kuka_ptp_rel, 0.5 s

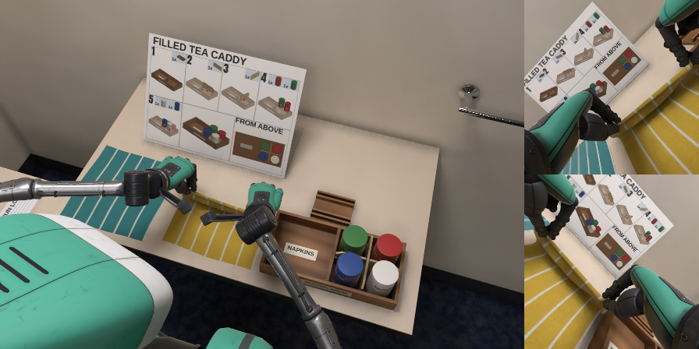R joints 31 35 -39 120 15 -76 37, 507 -101 78, 17 0 -99, 96 21 17, 0, tips 16 37 125, 25 48 125, 7 49 126, -10 43 56, -22 42 51. L joints 74 48 -86 117 27 -64 69, 519 86 76, 17 -1 -99, -96 21 -17, 0, tips 15 -39 126, 25 -49 126, 6 -50 125, -11 -43 56, -22 -42 51. Torso joints 250. Base. Camera -45 -282 1072, 54 17 -82, 30 -95 0

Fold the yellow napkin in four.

R: PTP_REL {A1 -8.51, A2 4.26, A3 -1.63, A4 9.33, A5 -10.07, A6 2.60, A7 5.69}
R: GRIP(0.3)
L: PTP_REL {A1 -5.02, A2 4.31, A3 -1.71, A4 10.07, A5 -12.87, A6 -3.57, A7 6.72}
